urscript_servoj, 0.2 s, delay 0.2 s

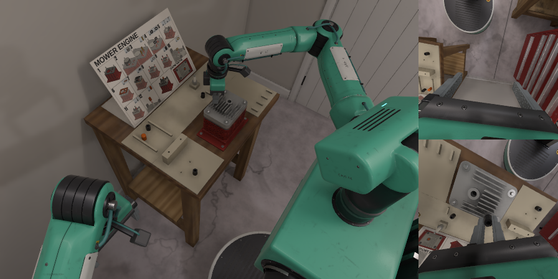R joints 93 55 -86 111 -87 95 -160, 540 -269 184, 0 0 -100, -59 81 0, 16. L joints 109 65 -79 124 -67 108 -116, 421 298 329, 0 0 -100, 0 100 0, 110. Torso joints 647. Base. Camera 181 337 971, 29 -47 -83, -82 -58 4
servoj([1.6149, 0.9574, -1.5089, 1.9404, -1.5115, 1.6536, -2.7886]) # right
rq_move(218) # right
servoj([1.9010, 1.1297, -1.3742, 2.1668, -1.1615, 1.8904, -2.0235]) # left
rq_move(0) # left
set_torso([0.647])
set_base([0.000, 0.000, 0.0000])

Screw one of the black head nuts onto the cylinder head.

servoj([1.6118, 0.8938, -1.5349, 1.9234, -1.5284, 1.6187, -2.8509]) # right
rq_move(255) # right
servoj([1.9023, 1.1308, -1.3730, 2.1675, -1.1595, 1.8908, -2.0231]) # left
set_base([0.000, 0.000, -0.0001])
